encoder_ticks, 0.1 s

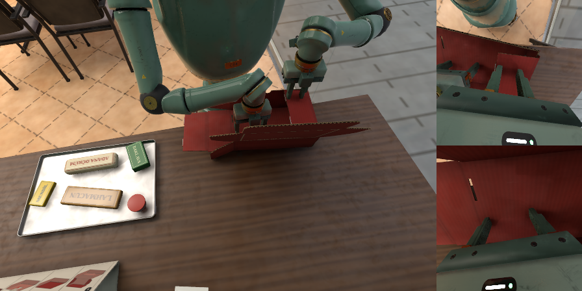R joints 38 10 -69 104 81 -130 130, 324 0 815, 1 0 -100, 14 99 0, 81. L joints 44 40 -60 134 110 -140 115, 309 156 914, 0 0 -100, 29 96 0, 30. Torso joints 357. Base. Camera 730 -213 1482, -49 11 -86, 31 95 -5
2480,2167,1259,3226,2972,564,3524,81,2548,2501,1364,3570,3301,456,3352,30,357,0,0,2048

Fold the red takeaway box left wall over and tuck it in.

2471,2169,1258,3218,2954,583,3502,80,2533,2515,1384,3569,3289,466,3328,41,356,0,0,2048
